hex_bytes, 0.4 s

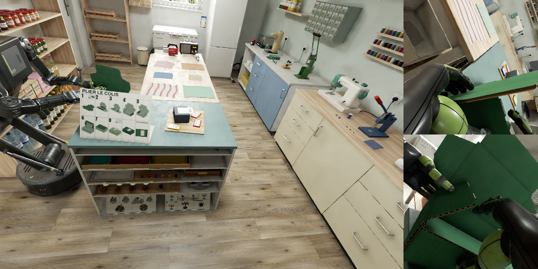R -689 769 1244, 18 84 51, 28 -54 79, 96, tips 13 12 125, 21 110 122, 4 140 113, -16 136 106, -36 119 90. L -711 752 1366, 75 0 -66, -62 -34 -71, 69, tips 18 -4 125, 21 -86 125, 4 -89 125, -12 -94 122, -28 -92 108. Base. Camera 1701, 8 63 77, 99 -12 0

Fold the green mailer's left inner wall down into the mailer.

82B81078C5EE7E78320178008008008008008008008187F980080080080080080080080080080080080054E800800800800800800800800800800800800800800800800800800
